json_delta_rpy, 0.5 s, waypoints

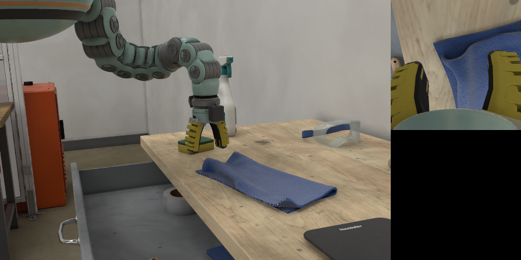R 331 -253 968, -1 0 -100, 85 -53 0, 59. Camera -608 -718 1233, 86 46 -21, 46 -89 -3

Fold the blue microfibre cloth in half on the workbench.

{"arm": {"position": {"x": -9.6, "y": -12.0, "z": -28.4}, "rotation": {"roll": 0.0, "pitch": 0.1, "yaw": -0.1}, "grip": 0.66}}
